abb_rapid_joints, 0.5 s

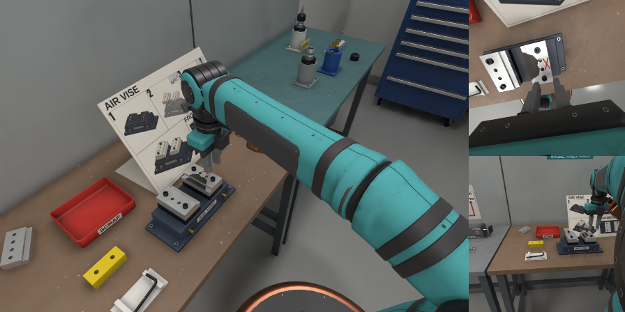R joints 33 -19 112 0 86 161, 396 -219 1006, 0 -1 -100, -24 -97 1, 26. Camera 165 256 1525, 25 -69 -68, -94 -34 0
MoveAbsJ [32.9,-19.1,112.4,-0.5,86.4,161.3], vmax, fine, tool0;
g_MoveTo 26.1;

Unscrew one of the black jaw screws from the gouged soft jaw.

MoveAbsJ [31.7,-19.3,113.9,-0.1,85.2,166.2], vmax, fine, tool0;
g_MoveTo 23.7;
